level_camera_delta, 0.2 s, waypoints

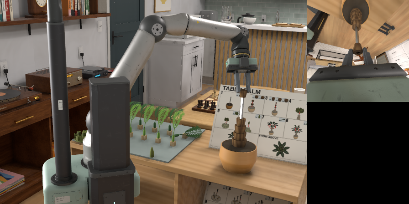R 348 358 1408, 3 86 -50, 100 0 6, 28. Base. Camera 686, 0 28 96, 100 -2 0

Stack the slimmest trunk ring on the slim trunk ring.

R500532500500500500472 B500500500
